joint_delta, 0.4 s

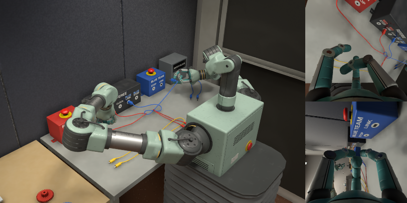R joints 106 29 147 71 60 123 -163, 601 -423 109, 66 74 -16, -39 15 -91, 15, tips 0 -10 138, 10 13 145, 18 -10 95. L joints 116 54 -107 120 107 -73 -120, 515 189 167, 44 -24 -87, 75 -44 50, 33, tips 0 -29 102, 20 -11 147, -19 -11 147. Torso joints 279. Base. Camera -476 936 1027, 58 -62 -53, -73 -68 1

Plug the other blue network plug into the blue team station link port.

R497502501494500502502485t500508495i492488494m500500500 L500496500500500500504499t500500500i500500500m500500500 B500503501
